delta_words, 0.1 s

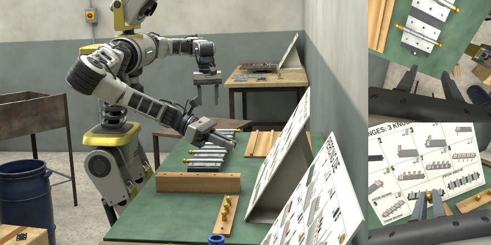R 113 378 1380, 84 36 -40, -44 2 -90, 13. L 78 366 1992, 0 100 0, -100 0 0, 52. Base. Camera 511, -1 22 98, 100 5 0

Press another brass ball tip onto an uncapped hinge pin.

R right 5 up 7 away 29 tipaway 4 cw 5 tipleft 6 close 13 L left 6 down 1 near 13 cw 1 close 5 B500500500
